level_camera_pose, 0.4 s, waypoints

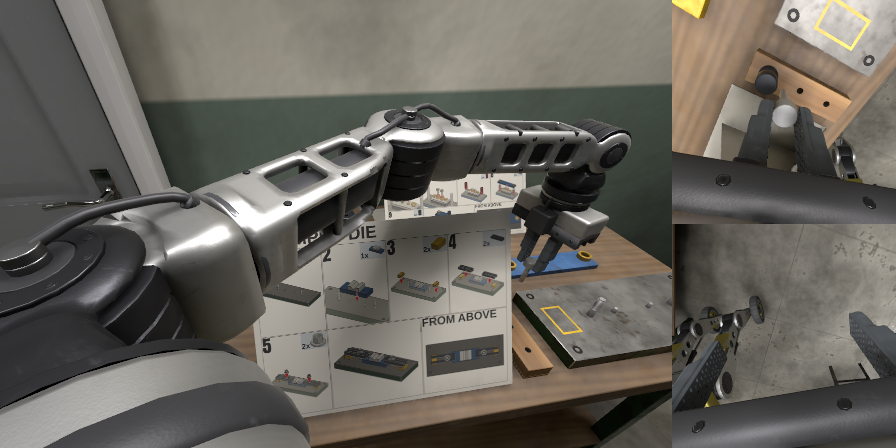R 493 151 -286, 0 100 0, 62 0 -79, 110. L 350 354 385, 0 100 0, 39 0 -92, 21. Base. Head 52 36. Camera 521, 0 58 81, 100 0 0
R623538178500600500562500421110 L587589346500600500539500408021 B500500500 E500500

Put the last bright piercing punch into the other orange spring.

L578573361500600500539500408000 E495499
